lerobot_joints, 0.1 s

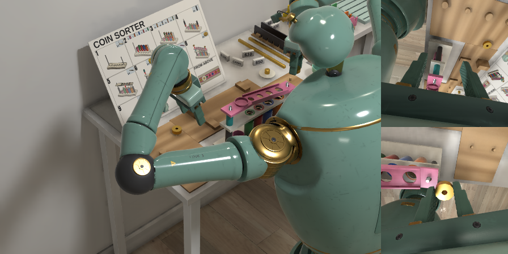R joints 132 42 -87 131 -100 114 33, 373 -143 181, 0 0 -100, 34 -94 0, 28. L joints 129 76 -80 130 163 -113 9, 373 250 211, 1 -34 -94, 100 0 0, 55. Torso joints 182. Base. Camera -605 1068 1241, 59 -49 -64, -64 -77 0
{"right_j1.pos": 131.5, "right_j2.pos": 42.2, "right_j3.pos": -86.5, "right_j4.pos": 130.8, "right_j5.pos": -99.9, "right_j6.pos": 113.6, "right_j7.pos": 32.6, "right_grip.pos": 25, "left_j1.pos": 128.8, "left_j2.pos": 75.7, "left_j3.pos": -80.0, "left_j4.pos": 130.4, "left_j5.pos": 162.7, "left_j6.pos": -113.1, "left_j7.pos": 9.0, "left_grip.pos": 50, "t1.pos": 181.6, "forward.pos": 0.0, "left.pos": 0.0, "turn_left.pos": 0.0}

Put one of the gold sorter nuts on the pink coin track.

{"right_j1.pos": 131.5, "right_j2.pos": 39.8, "right_j3.pos": -86.4, "right_j4.pos": 130.0, "right_j5.pos": -99.5, "right_j6.pos": 112.8, "right_j7.pos": 25.5, "right_grip.pos": 21, "left_j1.pos": 128.7, "left_j2.pos": 75.7, "left_j3.pos": -80.0, "left_j4.pos": 130.4, "left_j5.pos": 162.7, "left_j6.pos": -113.1, "left_j7.pos": 9.0, "left_grip.pos": 50, "t1.pos": 181.6, "forward.pos": 0.0, "left.pos": 0.1, "turn_left.pos": 0.0}
